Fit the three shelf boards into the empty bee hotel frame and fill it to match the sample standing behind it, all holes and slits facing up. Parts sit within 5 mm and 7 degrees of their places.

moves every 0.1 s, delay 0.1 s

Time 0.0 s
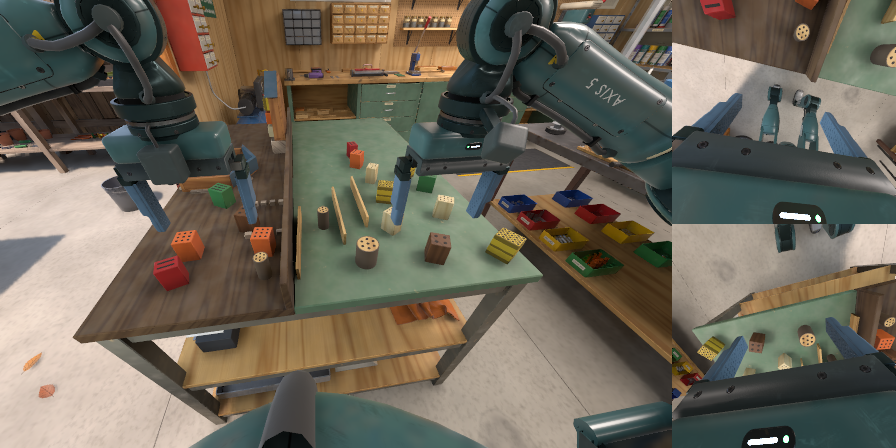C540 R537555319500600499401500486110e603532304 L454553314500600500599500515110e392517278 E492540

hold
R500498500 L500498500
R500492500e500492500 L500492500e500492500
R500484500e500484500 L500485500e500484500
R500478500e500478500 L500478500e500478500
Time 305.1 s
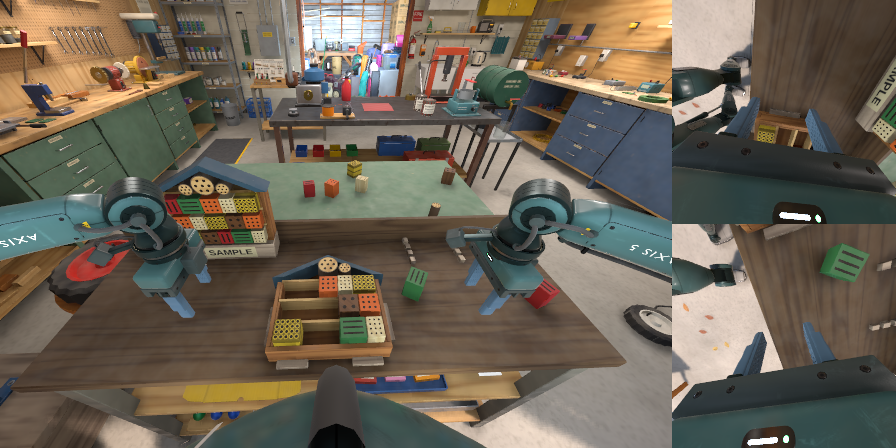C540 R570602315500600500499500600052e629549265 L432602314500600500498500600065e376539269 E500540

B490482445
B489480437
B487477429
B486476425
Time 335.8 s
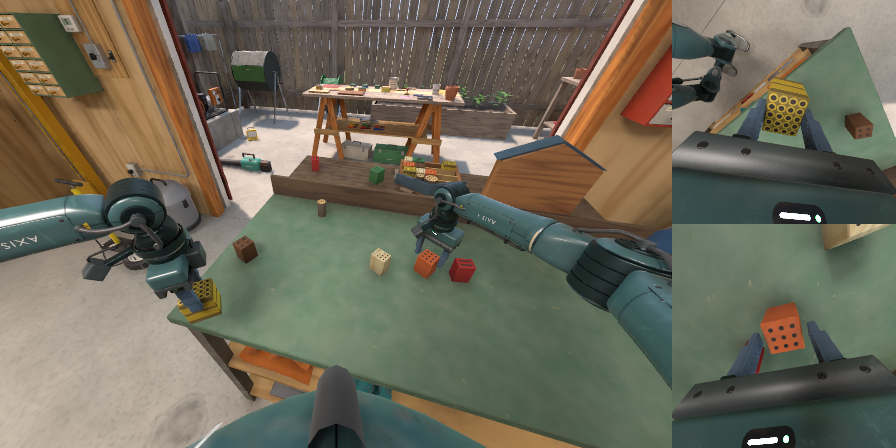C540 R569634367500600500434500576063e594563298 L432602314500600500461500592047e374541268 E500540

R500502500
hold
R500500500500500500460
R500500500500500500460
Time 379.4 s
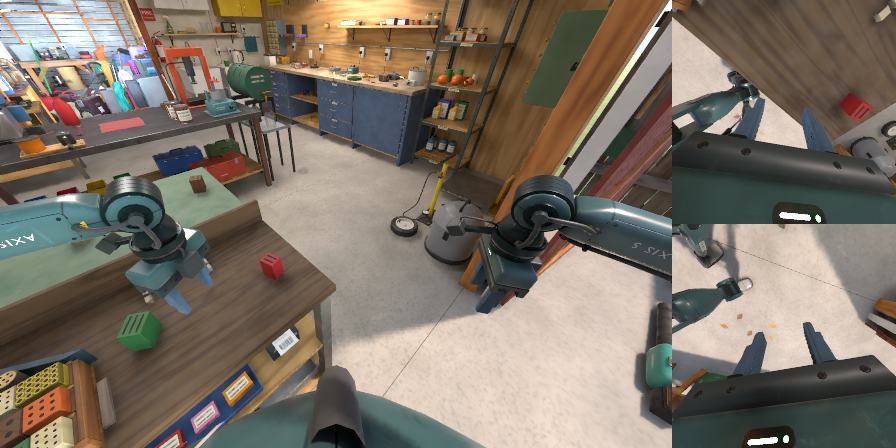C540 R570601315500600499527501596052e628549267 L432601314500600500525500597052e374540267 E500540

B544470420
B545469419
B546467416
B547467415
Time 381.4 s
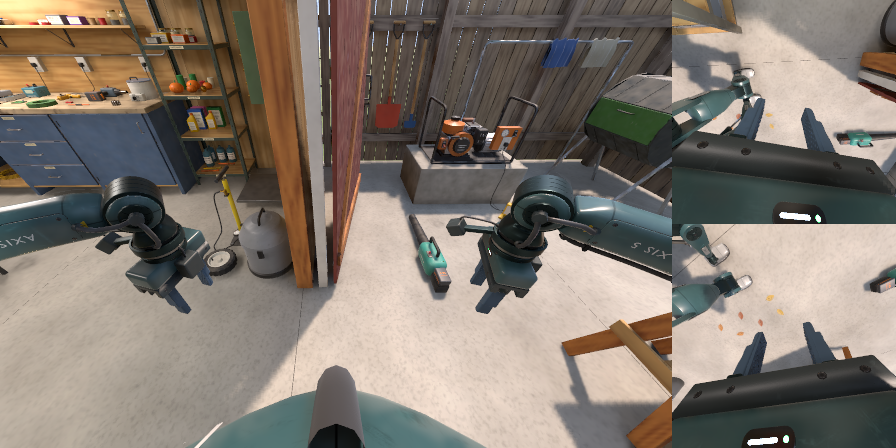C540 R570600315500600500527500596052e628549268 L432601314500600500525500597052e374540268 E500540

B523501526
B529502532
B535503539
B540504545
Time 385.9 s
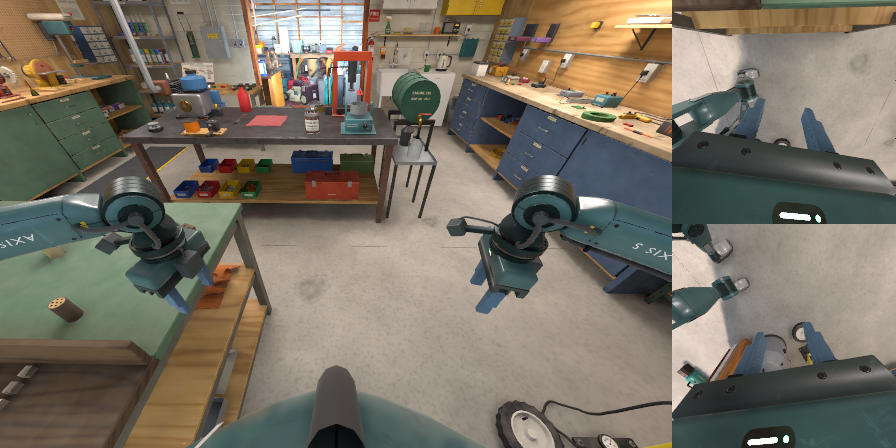C540 R569601315500600500527500596052e628549268 L432601314500600500525500597052e374540268 E500540

B526502499
B532502499
B537502499
B542502500
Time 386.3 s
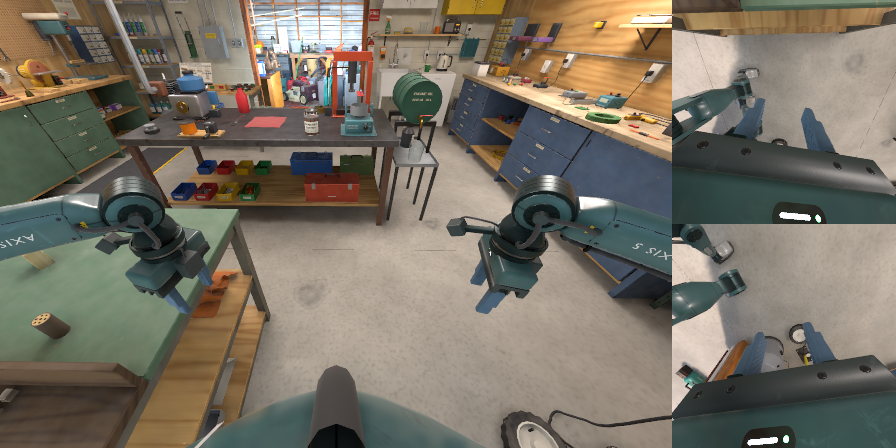C540 R569601315500600500527500596052e628549267 L432601314500600500525500597052e374540268 E500540

B547503500
B552503499
B556503499
B561503499
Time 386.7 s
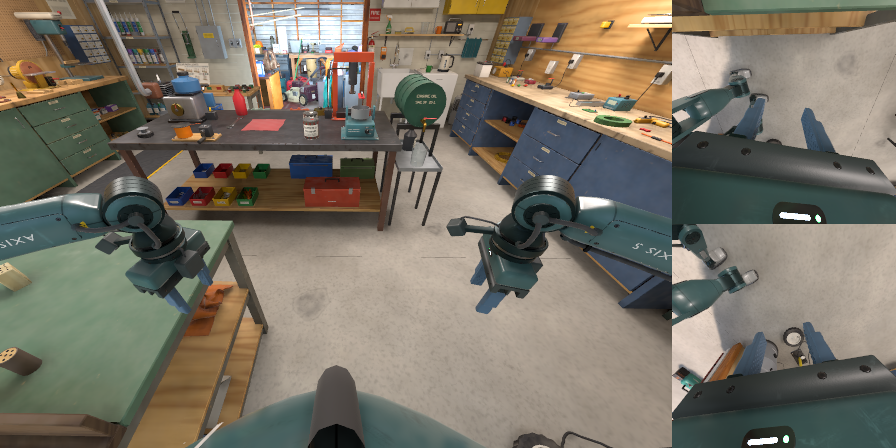C540 R570601315500600500527500596052e628549267 L432601314500600500525500597052e374540268 E500540

B564504499
B567504499
B569504499
B572504499
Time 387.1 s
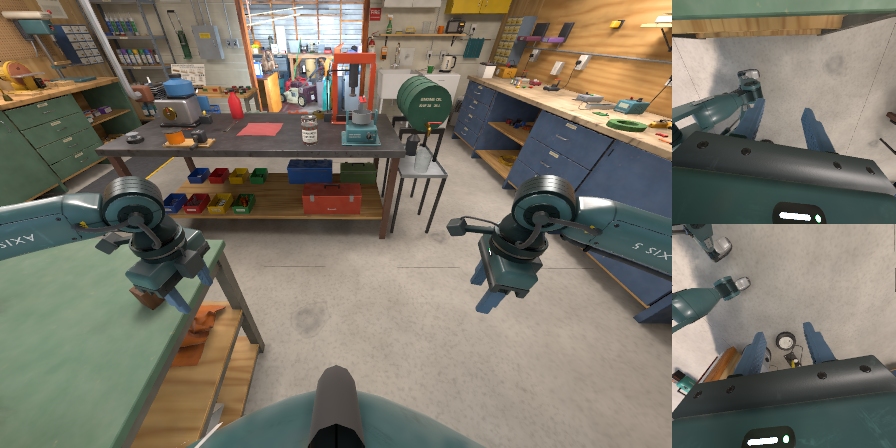C540 R569600315500600500527500596052e628549267 L432601314500600500525500597052e374540268 E500540

B573504499
B575504499
B576504499
B577504499
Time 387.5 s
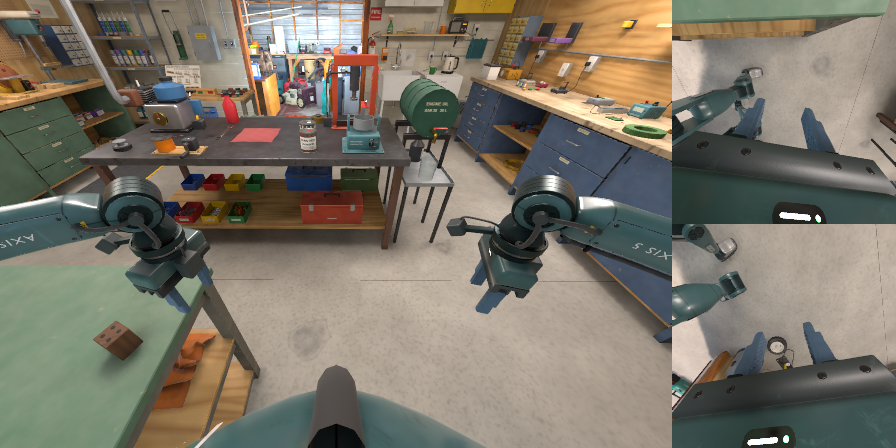C540 R569601315500600500527500596052e628549267 L432601314500600500525500597052e374540268 E500540

B576504499
B575504498
B574504498
B573504499
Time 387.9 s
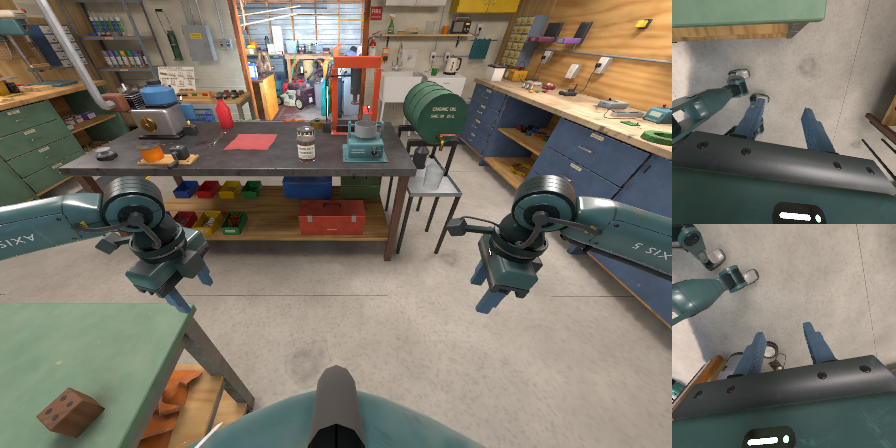C540 R569601315500600500527500596052e628549267 L432601314500600500525500597052e374540267 E500540

B570504499
B567504499
B563504499
B560503499
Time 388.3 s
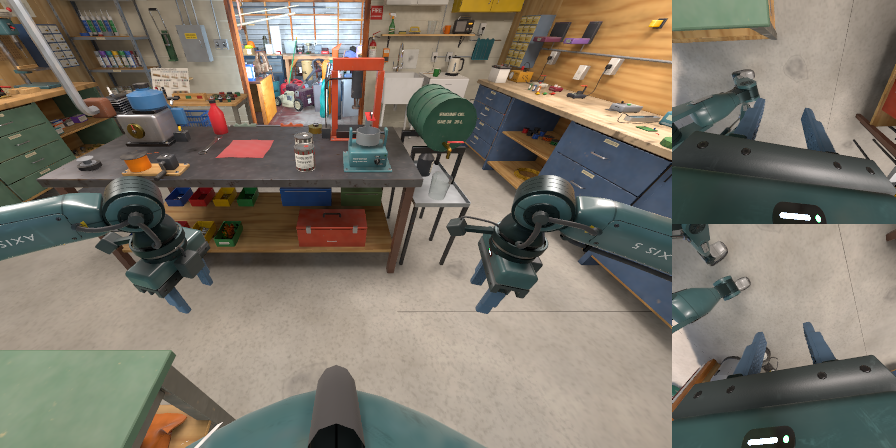C540 R569601315500600500527500596052e628549267 L432601314500600500525500597052e374540267 E500540

B556503499
B552503499
B548503500
B542502500
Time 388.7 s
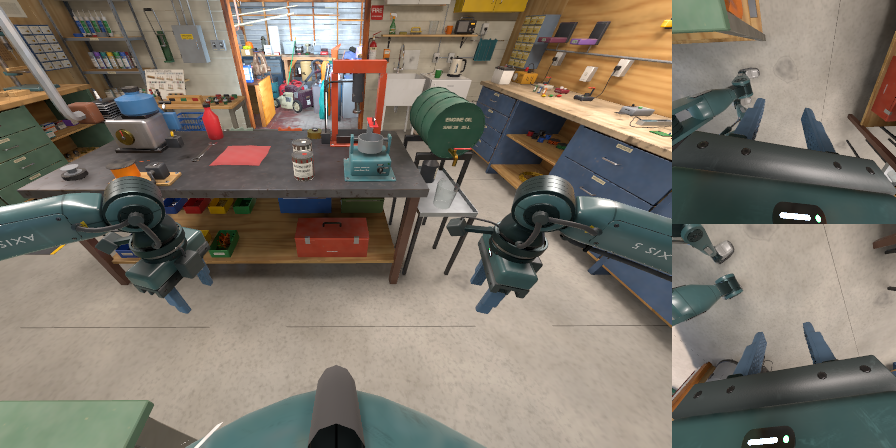C540 R569601315500600500527500596052e628549267 L432601314500600500525500597052e374540267 E500540

B537502500
B532502499
B527502499
B520501500
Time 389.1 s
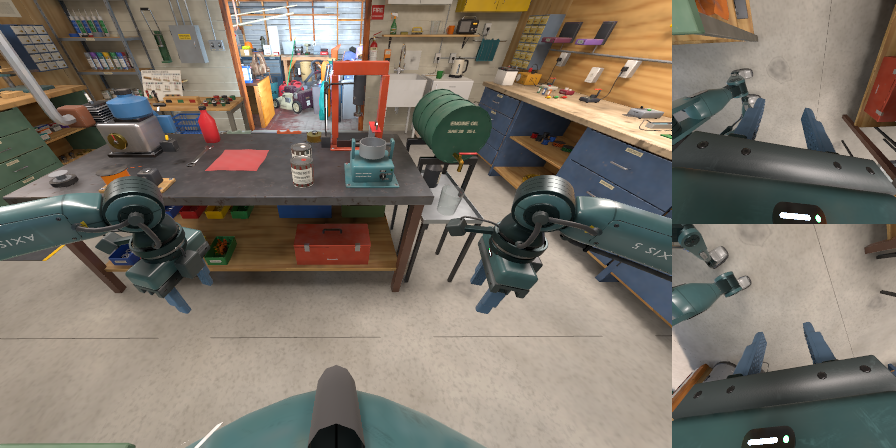C540 R569601314500600500527500596052e628549267 L432601314500600500525500597052e374540267 E500540

B514501500
B508500500
hold
B503499504
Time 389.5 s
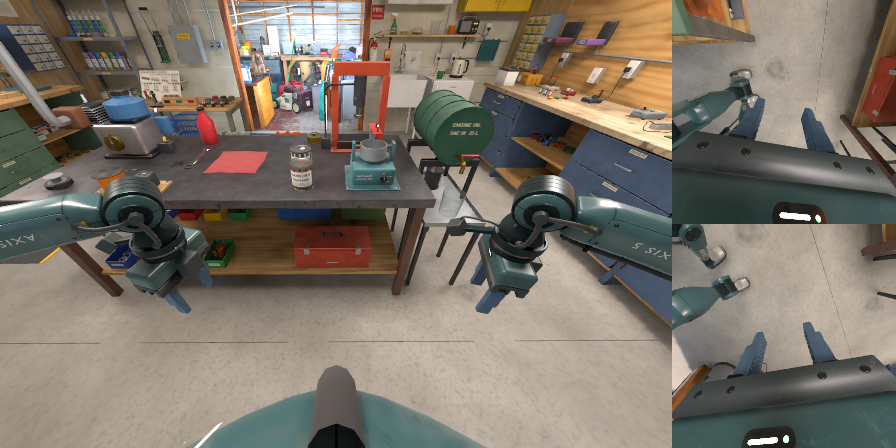C540 R569601315500600500527500596052e628549267 L432601314500600500525500597052e374540267 E500540

B507499508
B512498514
B516498518
B520497523
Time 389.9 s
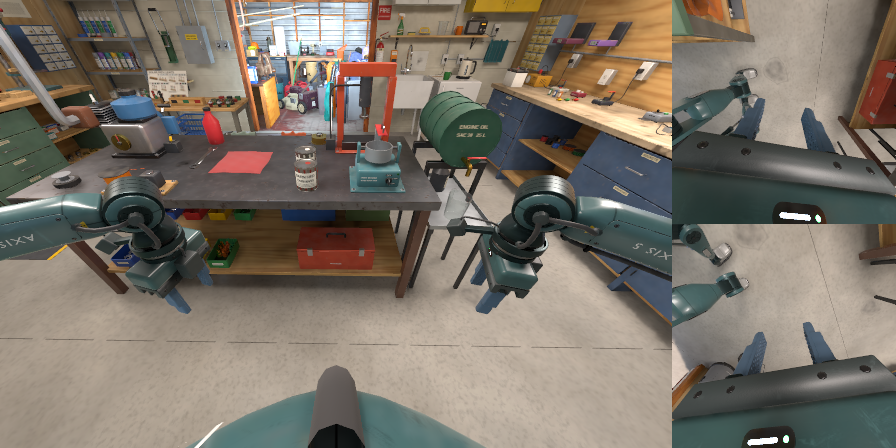C540 R569601315500600500527500596052e628549267 L432601314500600500525500597052e374540267 E500540

B524496528
B528496533
B532495537
B535495541
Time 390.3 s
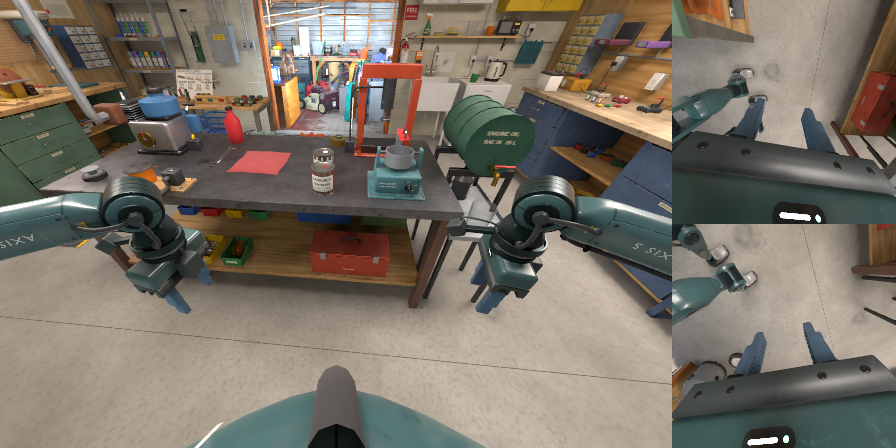C540 R569601315500600500527500596052e628549267 L432601314500600500525500597052e374540267 E500540

B539495545
B543495550
B546494554
B549493558
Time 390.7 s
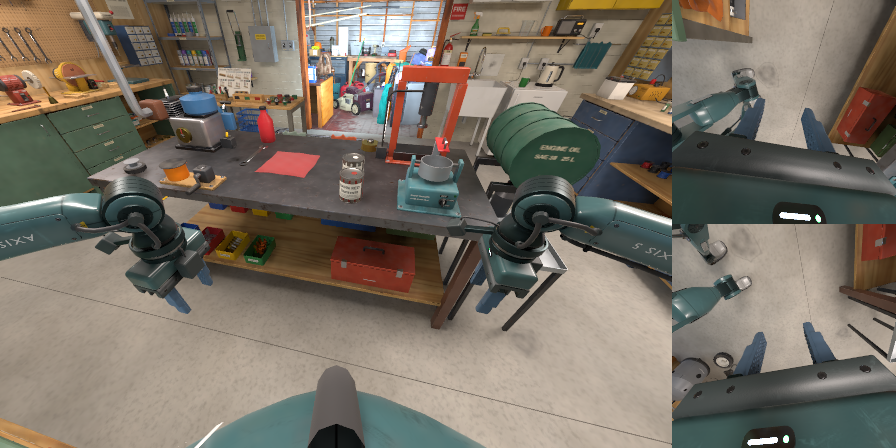C540 R569601315500600500527500596052e628549267 L432601314500600500525500597052e374540267 E500540

B553493562
B556493565
B559493568
B561493571
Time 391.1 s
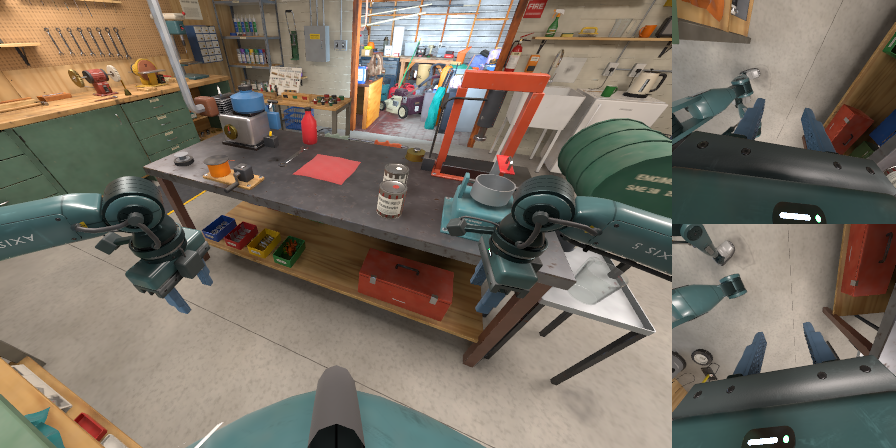C540 R569601315500600500527500596052e628549267 L432601314500600500525500597052e374540267 E500540

B564493575
B566493577
B568493579
B570493582
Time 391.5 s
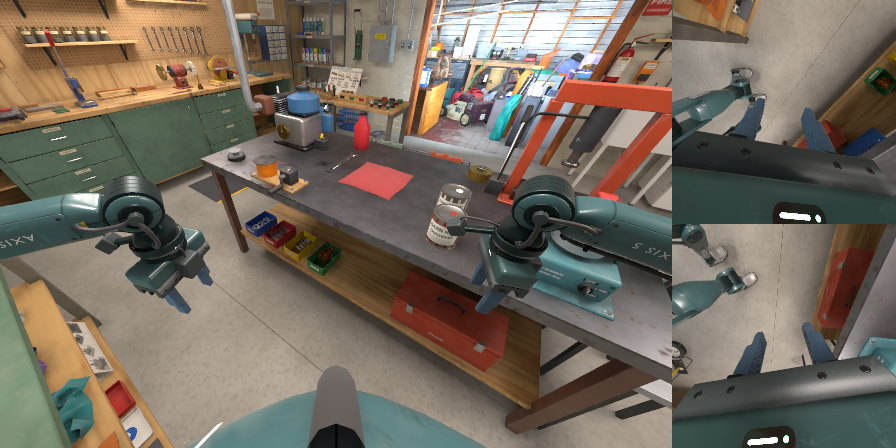C540 R569601315500600500527500596052e627549267 L432601314500600500525500597052e374540268 E500540

B571493583
B573493585
B575493588
B575492588
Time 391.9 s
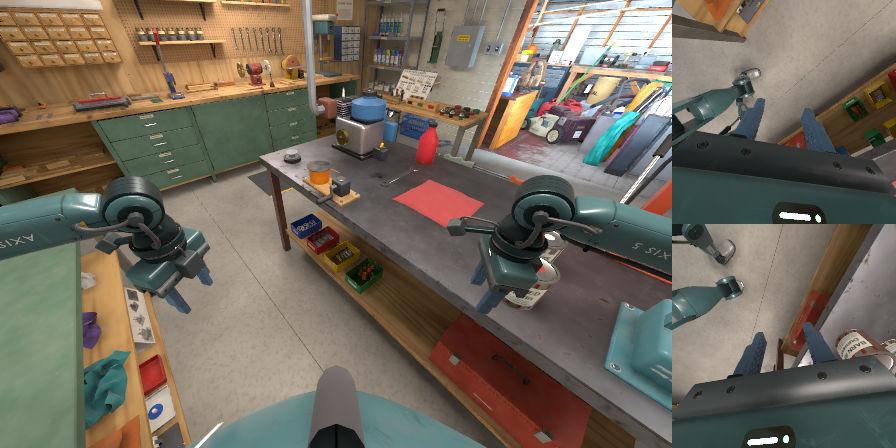C540 R569601315500600500527500596052e627549267 L432601314500600500525500597052e374540267 E500540

B577492589
B577492590
B577493590
B578493591
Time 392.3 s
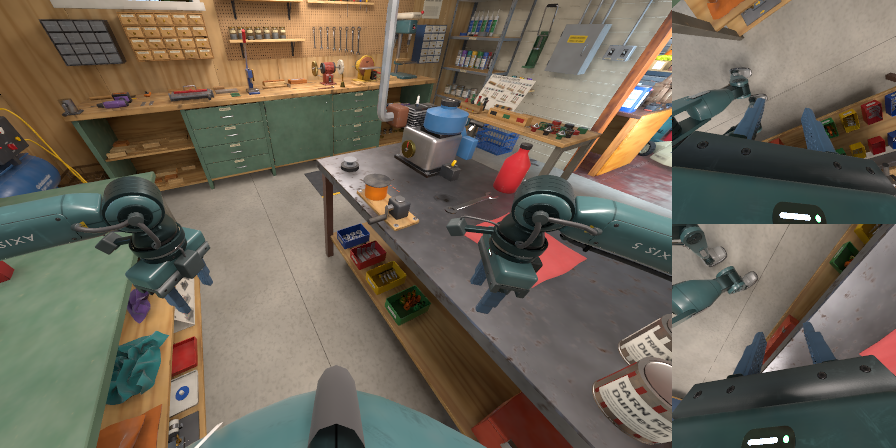C540 R569601315500600500527500596052e627549267 L432601314500600500525500597052e374540267 E500540

B577493589
B577492590
B577492590
B577492590
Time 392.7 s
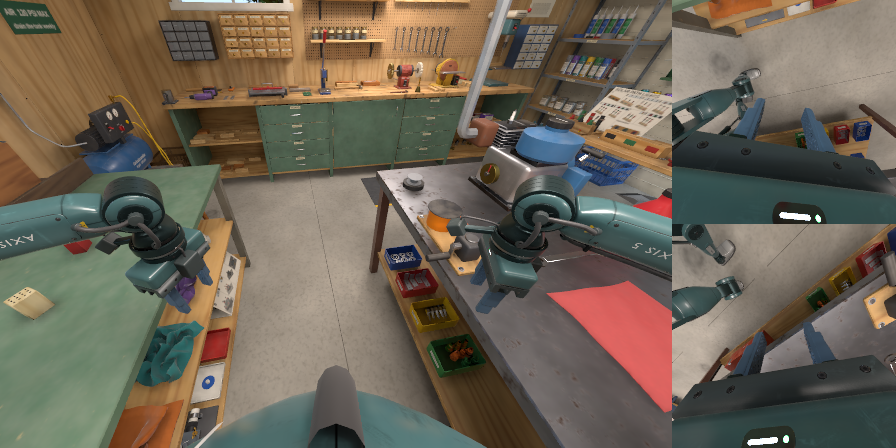C540 R569601315500600500527500596052e627549267 L432601314500600500525500597052e374540267 E500540

B575493587
B573493585
B572493584
B571492583
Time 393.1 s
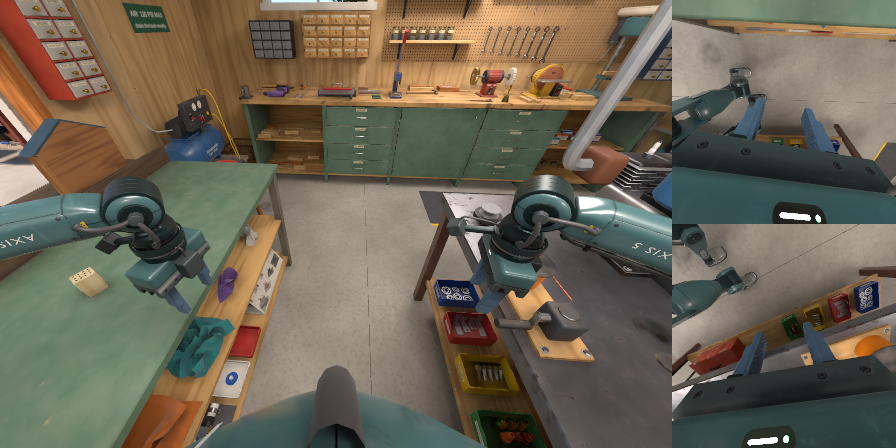C540 R569601315500600500527500596052e627549267 L432601314500600500525500597052e374540267 E500540

B569492581
B567493579
B565493576
B563493573
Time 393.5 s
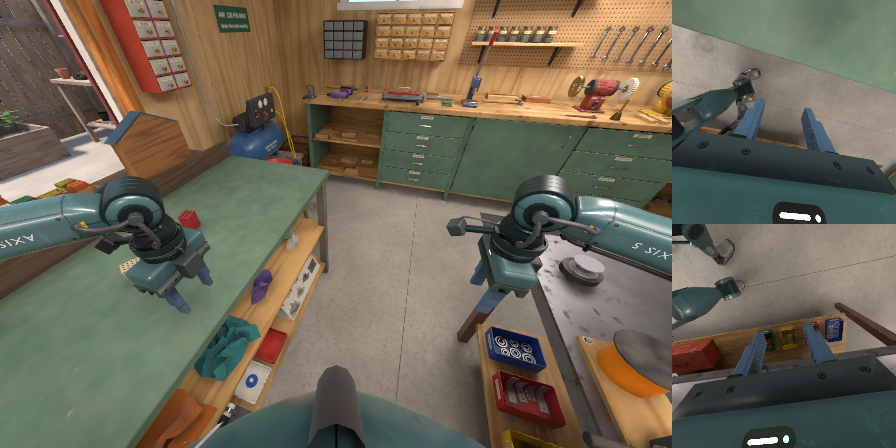C540 R569601315500600500527500596052e628549267 L432601314500600500525500597052e374540267 E500540

B559493569
B557493567
B554493563
B551493560
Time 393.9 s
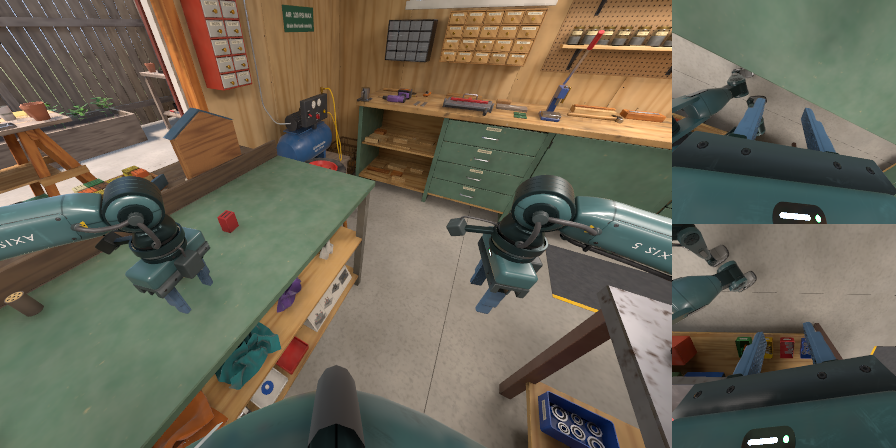C540 R569601315500600500527500596052e628549267 L432601314500600500525500597052e374540267 E500540

B547494555
B544494552
B541495547
B537495543
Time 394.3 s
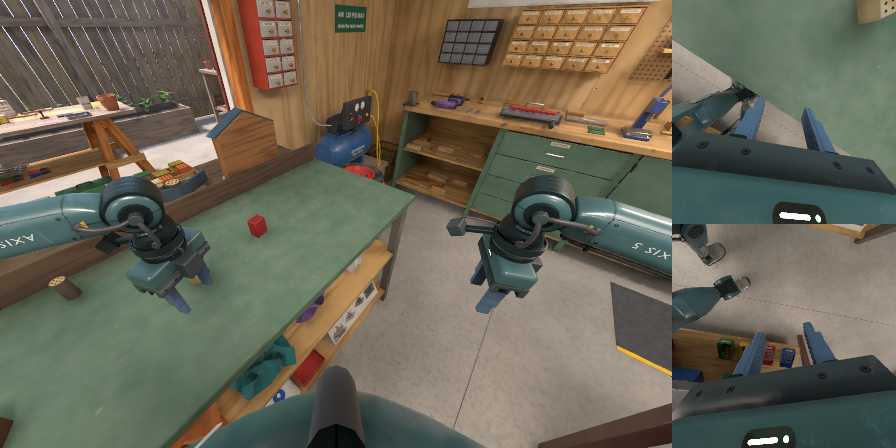C540 R569601315500600500527500596052e628549267 L432601314500600500525500597052e374540267 E500540

B533495539
B529495535
B525496530
B521497524
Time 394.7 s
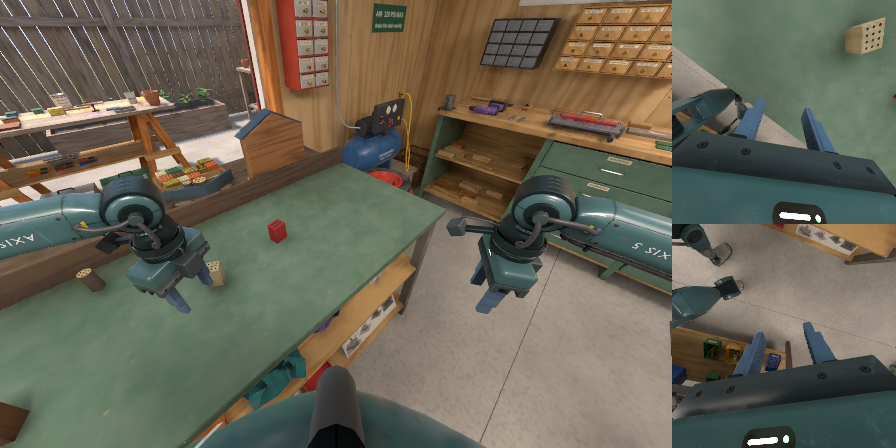C540 R569601315500600500527500596052e628549267 L432601314500600500525500597052e374540267 E500540

B517497520
B513498515
B509498511
B505499506
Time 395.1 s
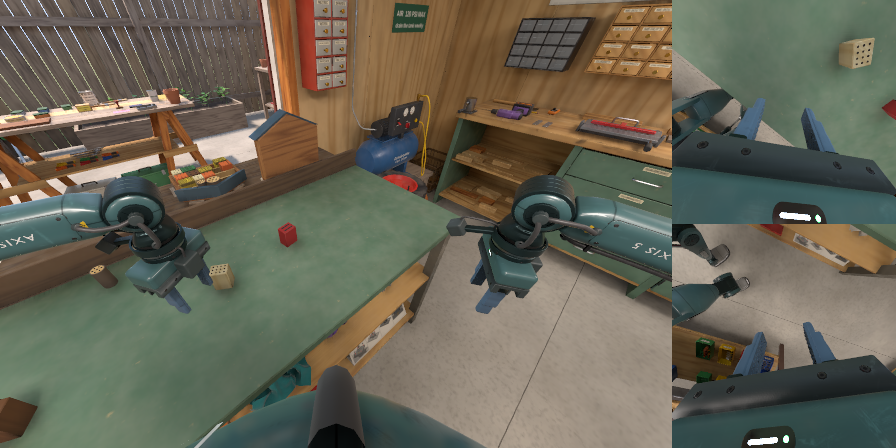C540 R569601315500600500527500596052e628549267 L432601314500600500525500597052e374540267 E500540

hold
hold
hold
hold
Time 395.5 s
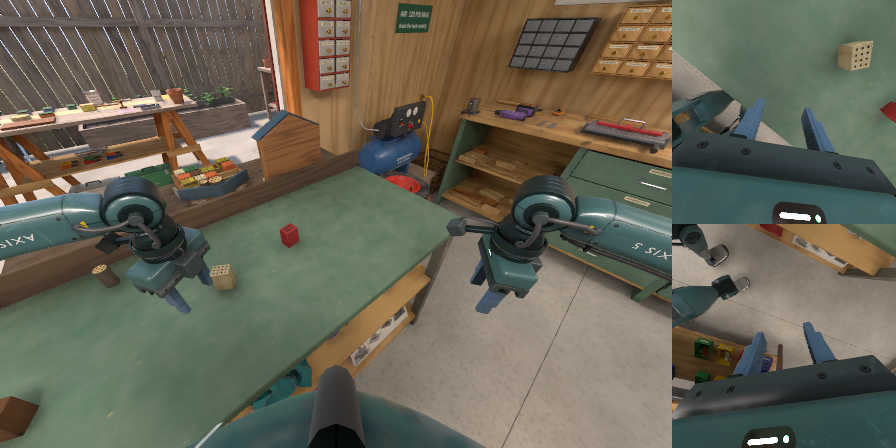C540 R569601315500600500526500596052e628549267 L432601314500600500525500597052e374540267 E500540

hold
B500499503
B502495511
B504490523
B507485536
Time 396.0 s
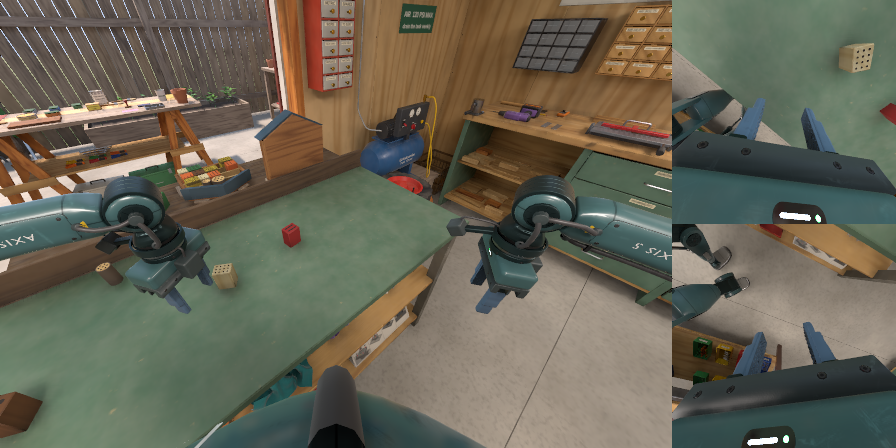C540 R570600315500600500527500596052e628549267 L432601314500600500525500597052e374540268 E500540

B510480548
B512475559
B513472567
B514470572
